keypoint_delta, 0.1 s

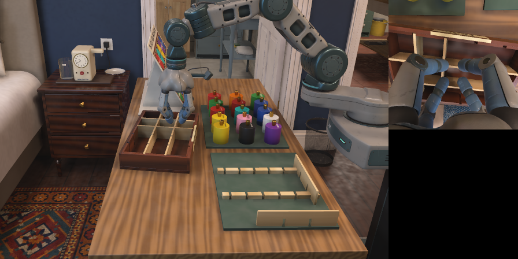R -45 482 1110, 0 100 1, -68 1 -74, 30, tips 0 -24 157, 24 0 157, 0 24 157, -25 0 157. Base. Camera 585, 1 43 90, 100 -2 0

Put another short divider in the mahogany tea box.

R538492475498500508505501491t500500500i500500500m500500500r500500499 B500500500
